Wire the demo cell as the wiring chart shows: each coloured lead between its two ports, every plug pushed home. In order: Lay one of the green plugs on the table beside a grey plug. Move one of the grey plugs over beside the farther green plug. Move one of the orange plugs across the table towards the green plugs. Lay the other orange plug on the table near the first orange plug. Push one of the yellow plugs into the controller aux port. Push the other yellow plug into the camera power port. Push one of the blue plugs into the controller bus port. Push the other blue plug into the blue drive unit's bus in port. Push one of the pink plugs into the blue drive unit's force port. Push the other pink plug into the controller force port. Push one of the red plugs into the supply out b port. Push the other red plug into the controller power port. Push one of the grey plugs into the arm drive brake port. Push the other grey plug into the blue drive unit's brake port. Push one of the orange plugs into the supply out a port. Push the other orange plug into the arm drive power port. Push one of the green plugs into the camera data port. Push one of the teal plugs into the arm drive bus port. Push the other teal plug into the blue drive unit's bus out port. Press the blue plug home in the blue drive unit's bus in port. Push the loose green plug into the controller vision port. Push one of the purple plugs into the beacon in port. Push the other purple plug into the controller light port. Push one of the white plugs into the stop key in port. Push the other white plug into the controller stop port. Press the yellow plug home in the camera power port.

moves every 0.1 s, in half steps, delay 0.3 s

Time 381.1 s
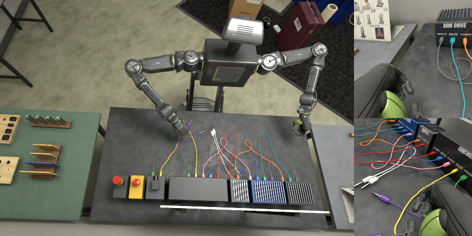C566 R529795363529593522559501419005t518533606i518562608m506543574r490540566l479539560e452730425 L696785357470593477439500579005t518468607i518439608m507456574r490460566l478461560e716721459

R499540517500470500500
R500550510500486500500
R499536507
Re503494490
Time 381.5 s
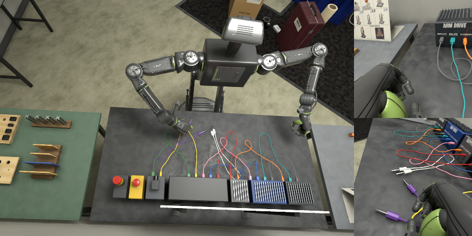C566 R529802371519593533587500451005t518533606i518562608m506543574r490540566l479539560e453732420 L696785357470593477439500579005t518468607i518439608m507456574r490460566l478461560e716721459

R500500500
R500498497
hold
hold
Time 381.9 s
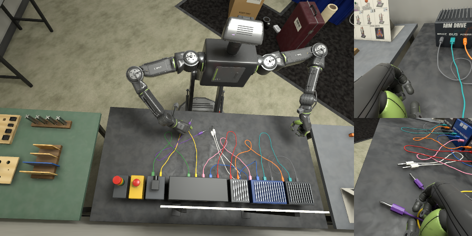C566 R529808372518593533589500454005t518533606i518562608m506543574r490540566l479539560e454733417 L696785357470593477439500579005t518468607i518439608m507456574r490460566l478461560e716721459

hold
R513512510500502500500
R525526520500506500500
R519532515
R506530505
R498518499
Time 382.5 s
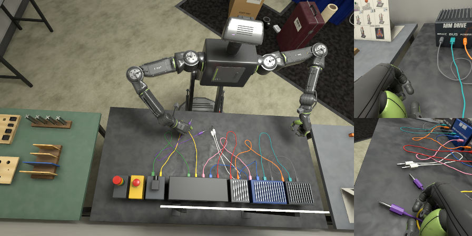C566 R530809373518593533588500453005t518533606i518562608m506543574r490540566l479539560e454733416 L696785357470593477439500579005t518468607i518439608m507456574r490460566l478461560e716721459

hold
R500500500
hold
hold
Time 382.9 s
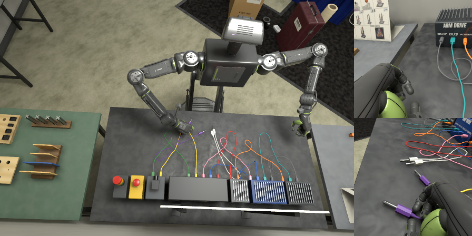C566 R532815375518593533588500452005t518533606i518562608m506543574r490540566l479539560e455735415 L696785357470593477439500579005t518468607i518439608m507456574r490460566l478461560e716721459

hold
R498502499
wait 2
R499498502
hold
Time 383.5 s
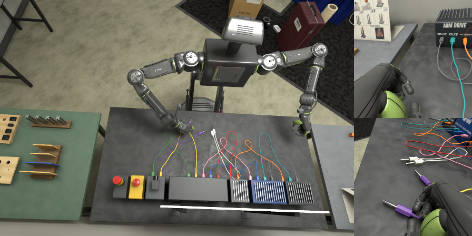C566 R532815375518593533588500452005t518533606i518562608m506543574r490540566l479539560e455735414 L696785357470593477439500579005t518468607i518439608m507456574r490460566l478461560e716721459

hold
R500500500
R500502500
hold
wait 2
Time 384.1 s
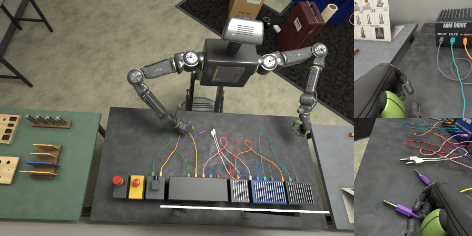C566 R532815375518593533588500452005t518533606i518562608m506543574r490540566l479539560e455736414 L696785357470593477439500579005t518468607i518439608m507456574r490460566l478461560e716721459

R497502500
hold
hold
R498500503i500499500
R496498505
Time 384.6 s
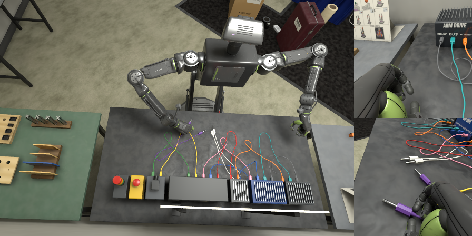C566 R532816375518593533588500452004t518533606i518562608m506543574r490540566l479539560e455736414 L696785357470593477439500579005t518468607i518439608m507456574r490460566l478461560e716721459

hold
R499502502
hold
hold
Rt500504500i501495500
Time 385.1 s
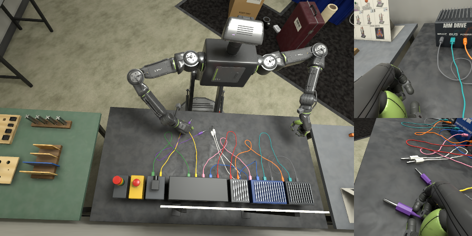C566 R532816375518593533587500452004t518533606i518561608m506543574r490540566l479539560e455736415 L696785357470593477439500579005t518468607i518439608m507456574r490460566l478461560e716721459

hold
Ri501495500
Ri500495500
Rt499501501i500495500
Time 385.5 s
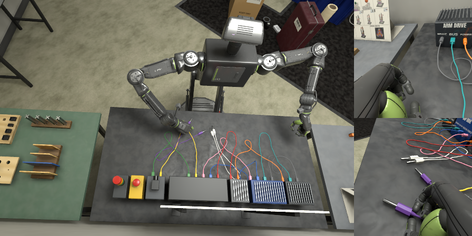C566 R532816375518593533588500452001t518535606i518559608m506544574r490540566l479539560e455736415 L696785357470593477439500579005t518468607i518439608m507456574r490460566l478461560e716721459

Rt499499500i500498499
Rt500504498i501495497m500500498r500500498l500500498
Rt501508496i502491495m500500497r500500497l501500497
R499496502t501509496i502491495m500500497
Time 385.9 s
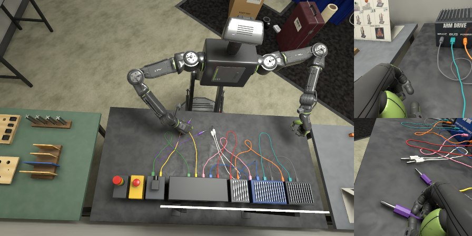C566 R532816375518593533587500452000t518536607i519554609m506544574r490540566l479539560e455736415 L696785357470593477439500579005t518468607i518439608m507456574r490460566l478461560e716721459

R500486500t500507497i501493496m500500497r500500497l501501497
R498470499500502500500t500506497m500500497r500500497
R498454499500504500500t500503499i500496498m500500497l500500498
R496442495500516500500m500500497r500500497l500500498
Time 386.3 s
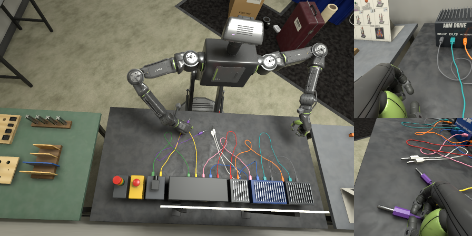C566 R532816376518593533588500452000t518537606i520553608m506544571r490540563l479539557e455736415 L696785357470593477439500579005t518468607i518439608m507456574r490460566l478461560e716721459

R491434488500532500500m500500497l500500498
R482434474500546500500m500500497r500501497l500501498
R474436452501554498500
R465448435501560498500t500505498i500495497m500501498l500501498
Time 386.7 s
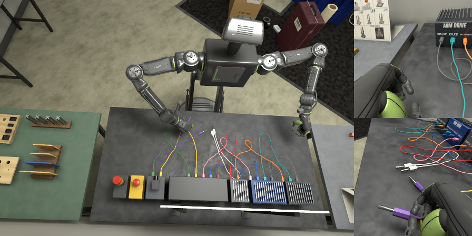C566 R532805374521593531583500444000t518537606i519553608m506544567r490540560l479540554e453733420 L696785357470593477439500579005t518468607i518439608m507456574r490460566l478461560e716721459

R457466421501564498500t500504498r500501499
R453484418501564498500
R447494418500562500500t501506498i501494497r500501499
R439498425500562500500t501507497i502493496m500500499r499501499
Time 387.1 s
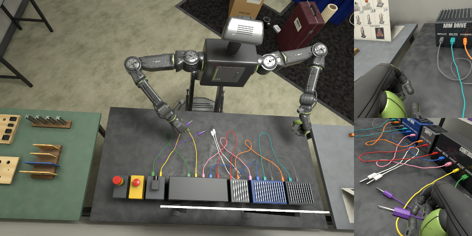C566 R526793362532593520552500415000t517537606i519553608m506544564r490541558l478541552e451730429 L696785357470593477439500579005t518468607i518439608m507456574r490460566l478461560e716721459

R429500432500564500500t501508496
R421500441500566500500t501509496i502491495
R415500449500564500500t501509495i500490494r500501499
R409500457500564500500
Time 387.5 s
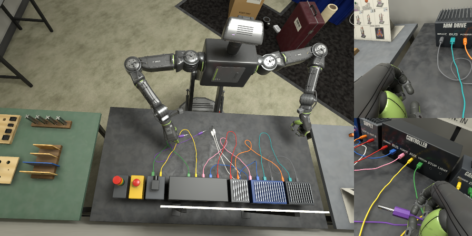C566 R513792345537593503508500400000t518537606i520553608m506545563r490542557l478541551e451729428 L696785357470593477439500579005t518468607i518439608m507456574r490460566l478461560e716721459

R409500464500564500500t502509495
R407500470500566500500
R406500475500564500500
R404500476501564498500
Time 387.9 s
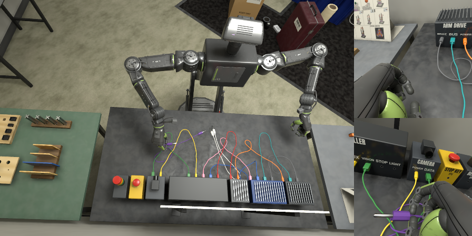C566 R495792334534593486461500408000t517538606i522552608m506545563r490543556l478541551e451730428 L696785357470593477439500579005t518468607i518439608m507456574r490460566l478461560e716721459

R403500478501564498500e502496474
R406500478500564500500e506496466
R407502476500564500500e508496458
R408508474503564500500e514504450
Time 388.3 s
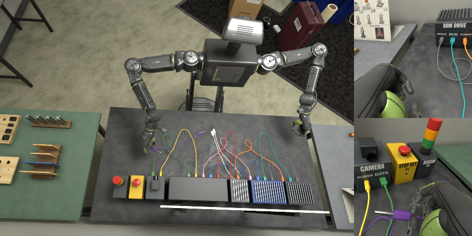C566 R473792328524593471423501436000t517538606i522552608m506545563r490543556l478541551e451730427 L696785357470593477439500579005t518468607i518439608m507456574r490460566l478461560e716721459

R411510471502562501500e518506438
R423518468502556501500
R439522468500548500500
R459530468500534500500
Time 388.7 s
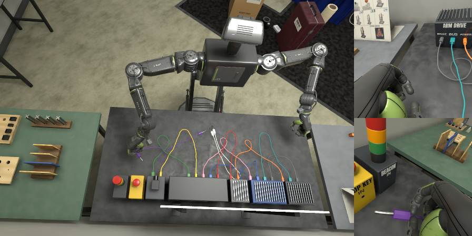C566 R452793322508593463402501479000t516538606i522552608m506545563r490543556l478541551e453729418 L696785357470593477439500579005t518468607i518439608m507456574r490460566l478461560e716721459

R476538466500518500500
R488532473
R496514489
R498500499t502508496i499492495
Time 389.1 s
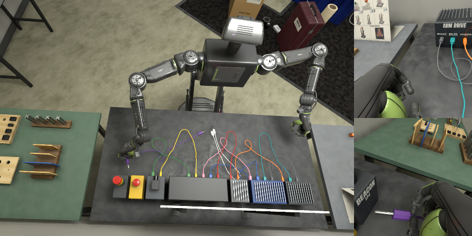C566 R440798315496593463400500510000t516538606i522552608m506545563r490543556l478541551e458732405 L696785357470593477439500579005t518468607i518439608m507456574r490460566l478461560e716721459

Rt501505498i498495497
Rt501504499
Ri499495497
Rt502504498
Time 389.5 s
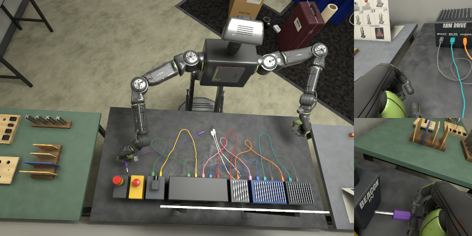C566 R439802312496593463401500511000t516538606i522552608m506545563r490543556l478541551e461734400 L696785357470593477439500579005t518468607i518439608m507456574r490460566l478461560e716721459

R502500501m500500501
hold
R502498501
hold
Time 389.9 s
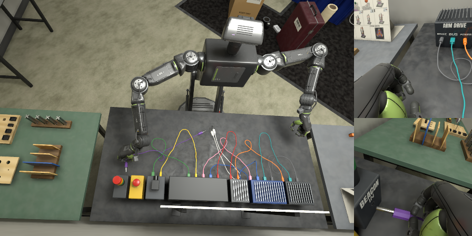C566 R439802312496593463401500511000t516538606i519553609m506545563r490543556l478541551e461734400 L696785357470593477439500579005t518468607i518439608m507456574r490460566l478461560e716721459

hold
R498502499510508500500
R495508496518516499500
R495510491521518499500t502505498
R493508492520518500500
R497504490513512500500r500500501
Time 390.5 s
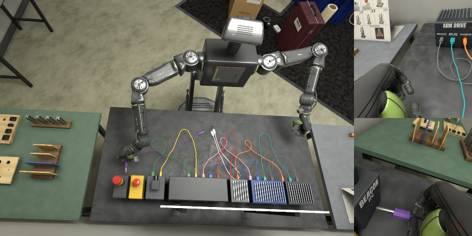C566 R439802312495594465401500513000t516537606i519553609m506545564r490543556l478541551e462734398 L696785357470593477439500579005t518468607i518439608m507456574r490460566l478461560e716721459

R499500489
R498498486
R499498484499500502500
R501498488
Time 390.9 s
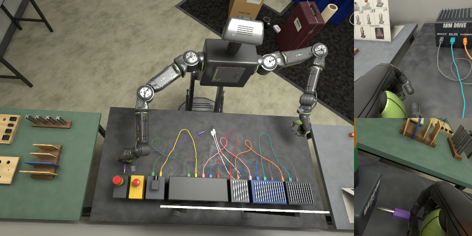C566 R438804311493597479403498525000t516537606i519553609m506545564r490543556l478541551e470736388 L696785357470593477439500579005t518468607i518439608m507456574r490460566l478461560e716721459

hold
hold
hold
hold
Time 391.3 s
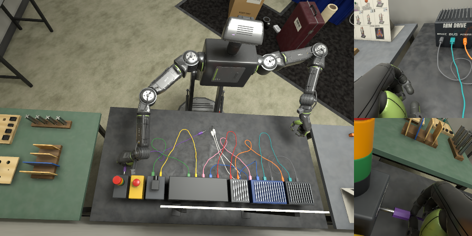C566 R438804308492597479403498525000t516537606i519553609m506545564r490543557l478541551e473737385 L696785357470593477439500579005t518468607i518439608m507456574r490460566l478461560e716721459

hold
R500498490494500501500t502504498i501495497
R502498478487500500500l500500501
R503496477480500500500m500500501r500499501
R503496480477500500500
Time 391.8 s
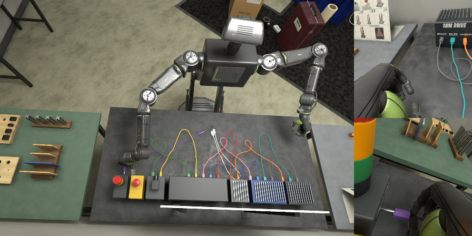C566 R438804307492597479403498525000t516537606i519553609m506545564r490543557l478541551e473737385 L696785357470593477439500579005t518468607i518439608m507456574r490460566l478461560e716721459

R504498482482500501500t503505498
R503498480487498500500t503506498i501494496m500500499r500501499l501500499e502496494
R505496481493498499500i501493496r500501498
Rt503507497i501492496
